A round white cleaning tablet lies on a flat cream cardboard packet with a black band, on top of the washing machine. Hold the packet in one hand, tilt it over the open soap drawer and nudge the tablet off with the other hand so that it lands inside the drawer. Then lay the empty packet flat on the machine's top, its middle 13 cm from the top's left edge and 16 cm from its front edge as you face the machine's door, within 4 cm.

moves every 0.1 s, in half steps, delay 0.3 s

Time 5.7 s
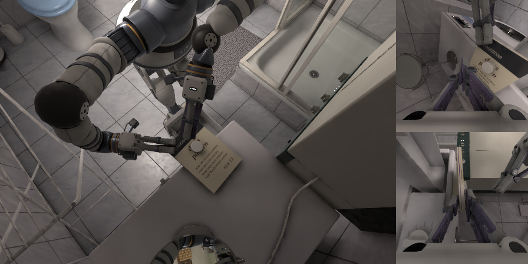C569 R472660299600501495501400500015e431594300 L491633302480562424515579560000e544582396

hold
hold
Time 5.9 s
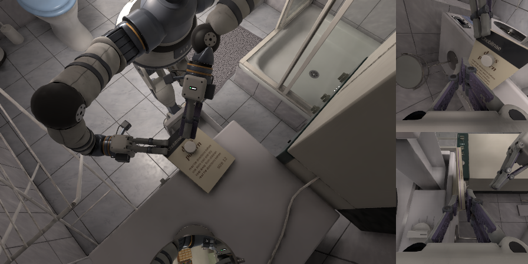C569 R470660298600501496501400500016e430594300 L491634302480562424515579560000e544582396

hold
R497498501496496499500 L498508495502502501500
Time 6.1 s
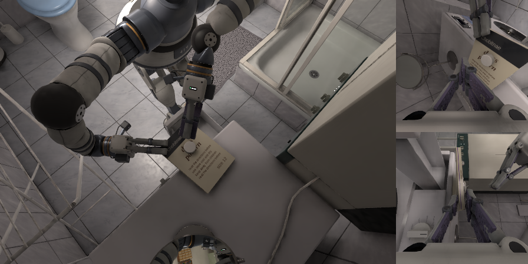C569 R470660298600501496501400500017e430594300 L491634302480562424515579560000e544582396

R496498501490494499500 L493516489503504499500
R494496500486492497500 L487526483504508499500
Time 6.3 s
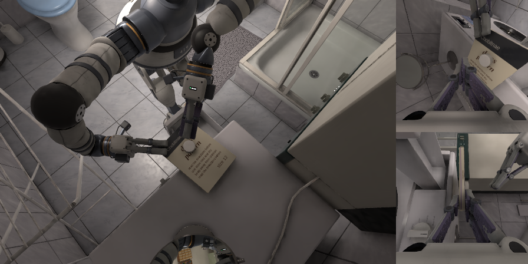C569 R470660298600501496501400500011e430594300 L491634302480562424515579560000e544582396

R494494500482490498500 L483530482505510498500
R494494500480490497500 L484532480507510498500
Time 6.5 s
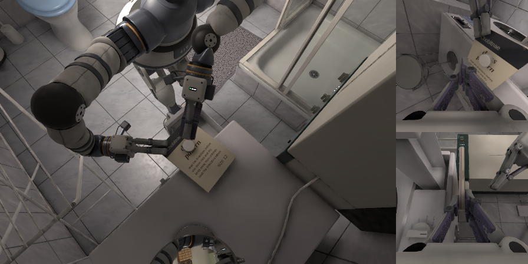C569 R469660298600501497501400501011e430594300 L490634301480562424516578560000e544583395

R494494500480488497500 L484530480507510498500
R494496500484490497500 L487526483504508499500
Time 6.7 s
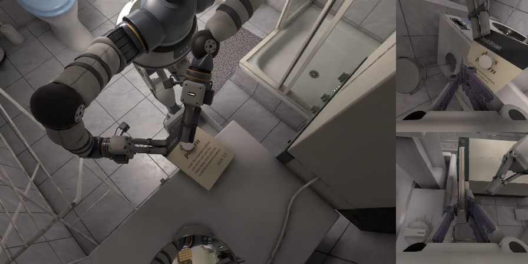C569 R469660298600500500500400506011e429594300 L489637300478564426518577561000e544584393

R496496501488492498500 L489520488503506499500
R497498501492498497500 L496512494
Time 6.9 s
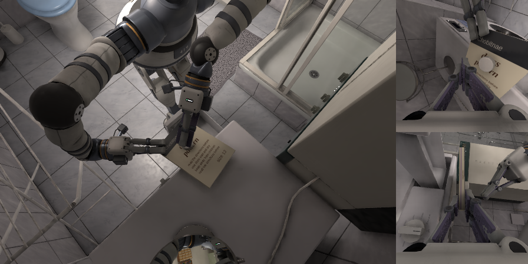C569 R468659298600500505499401515011e429594300 L487641297476566429521575562000e542589389

L497504497500502500500
R500500500
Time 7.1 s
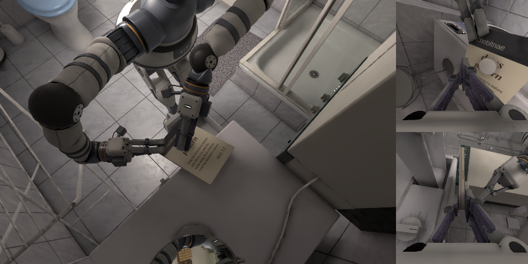C569 R467659298600500508498402518011e429594300 L486643296474567430522575563000e542590388

hold
hold
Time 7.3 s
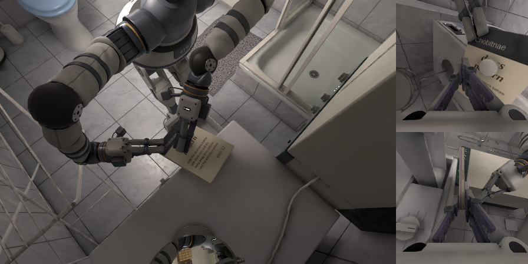C569 R467659298600499508498402520011e428594300 L486644295474567430523574563000e542591387

R501494509497500508500 L498512495493500502500
R501488515495502513500 L495526490488502504500
R501488515496502511500 L494538492488502504500
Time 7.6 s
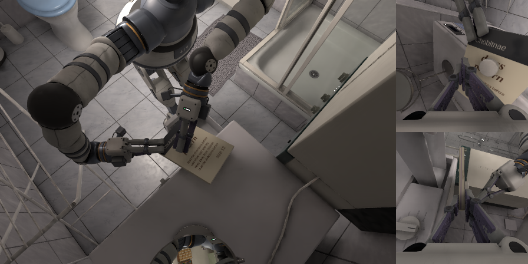C569 R467659298600499508498402520011e428594300 L486644295474567430523574563000e542591387

L498542499
L503538510
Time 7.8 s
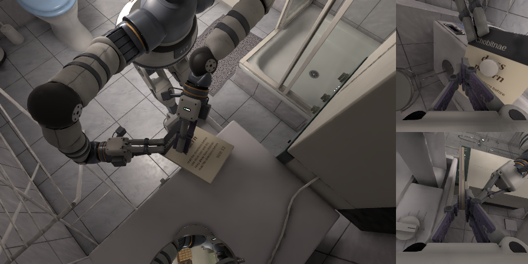C569 R467659299600501508499402521011e429593301 L486644295473566430523575562000e541591387

L509526522e524514504
L516520539e542518512
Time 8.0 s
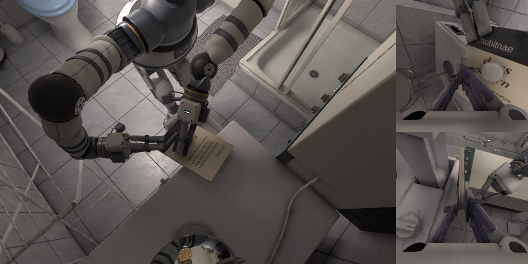C569 R467657301600507506505403523011e432589303 L485648294472562427522579558000e541593386

L521520551e556526517
Re501502498 L523520556e561532521
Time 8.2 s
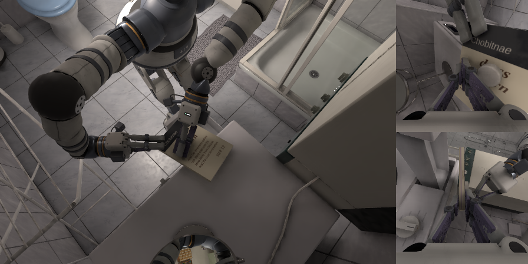C569 R467658300599508507506403522011e432589303 L485651294472561426522579557000e542593386

L522520558e560536523
L523522556e557540524
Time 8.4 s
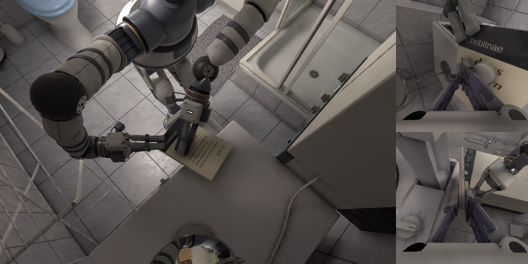C569 R467658301599508507506403522011e432589303 L487653299471561426522579557000e548596388

L523518556e553540524
L523520556e550540526
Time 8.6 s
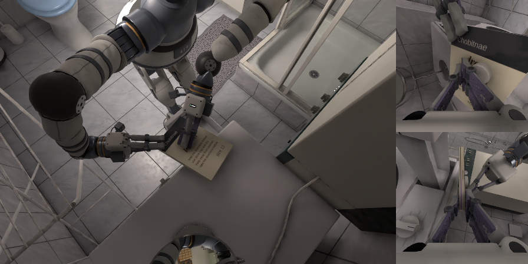C569 R467657300599508507506403523011e432589303 L489653303471561426522579557000e551597389

L520518553e544540526
L513514536e526530515
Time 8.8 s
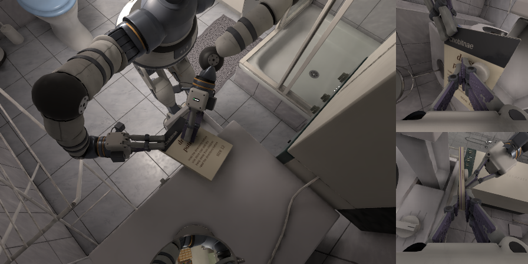C569 R467657300599508507506403523011e433589303 L491655308471561426521580557000e557601392

hold
hold
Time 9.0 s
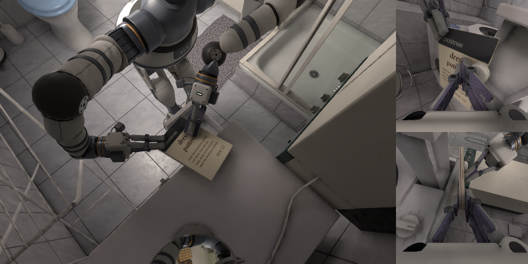C569 R467657300599508507506403523011e433589303 L493656313471561426522580557000e562605394

hold
hold
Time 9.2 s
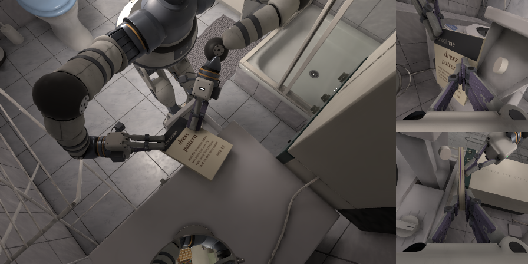C569 R467657301599508507506403523011e433589303 L494657318472561426522579557000e566609397

hold
hold
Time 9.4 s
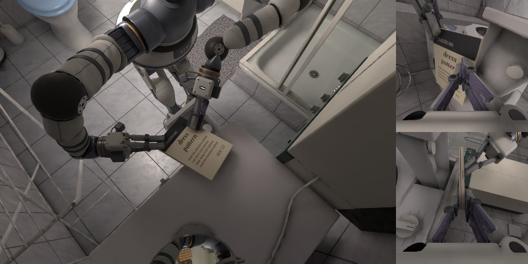C569 R467657300599508507506403523011e433589303 L494658318472561426522579557000e566609397

hold
hold
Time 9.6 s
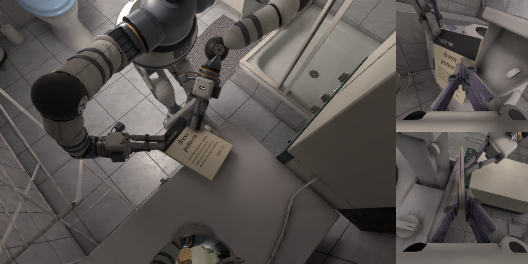C569 R467657300599508507506403523011e433589303 L494658318472561426522579557000e566609397

hold
R516508491508500494500 L523492525
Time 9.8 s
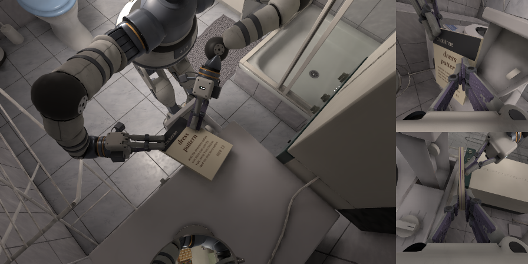C569 R467657300599508507506403523011e433589303 L494658318472561426522579557000e566609397

R532520481517502493500 L543478548
R545528473521502494500 L556466565
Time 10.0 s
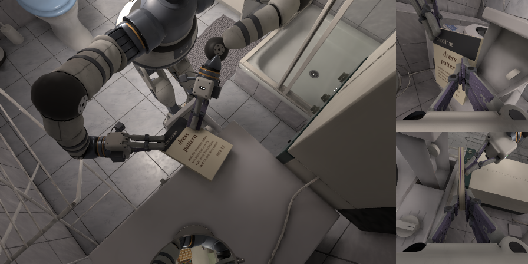C569 R467657300599508507506403523011e433589303 L494658318472561426522579557000e566609397

R548526470522502497500 L551464566
R547524467522500497500 L550464565
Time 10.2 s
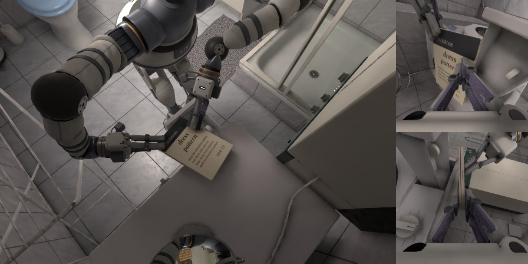C569 R468657300600507507505403522011e433590302 L495657319472561426522579557000e566608398

R544526471520502496500e516528484 L551462566
R530528481516502497500 L551462566
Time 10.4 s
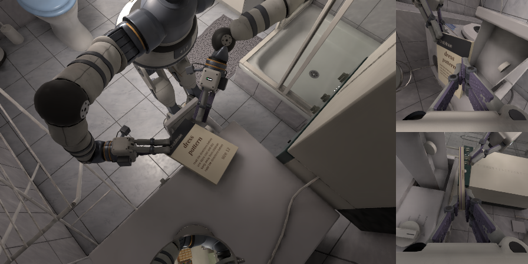C569 R472660298600504507502401515011e432593300 L500654325472561426522579557000e571606405

R518528489511502499521 L548464563
R506520494504502501500 L532478543
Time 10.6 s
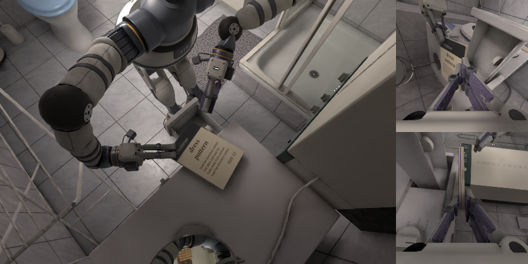C569 R477662295600502508501400507011e433596299 L505651332472561426522579557000e575604413

hold
hold
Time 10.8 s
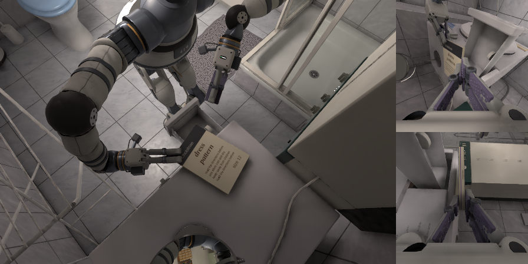C569 R481665292600500508500400502011e435599297 L510647338472561426522579557000e578601422

R500502500
hold
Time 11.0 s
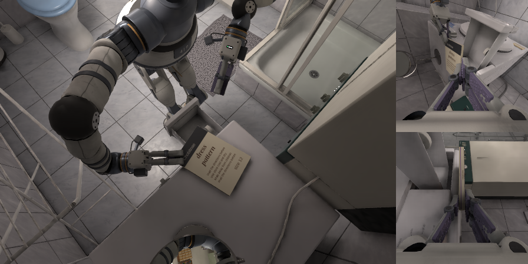C569 R482667292600499508499400500012e435601297 L514644343472561426522579557000e579600431

R497500501
R477502499
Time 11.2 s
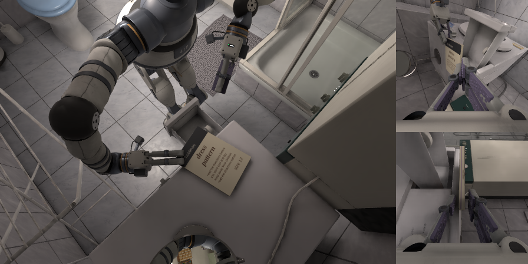C569 R482667292600500507500400500032e435601297 L514644343472561426522579557000e579599431

R454502497501500503500
R442500495500500513500
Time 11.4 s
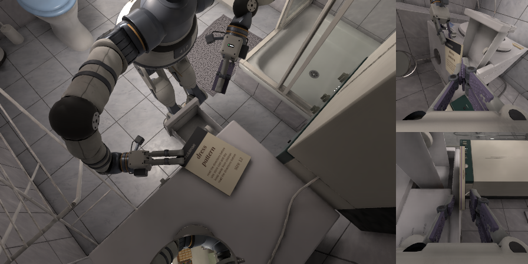C569 R482667292600500507500400500032e435601297 L514644343472562426522579557000e579599431

R447494501498500525500
R474486521498500525500
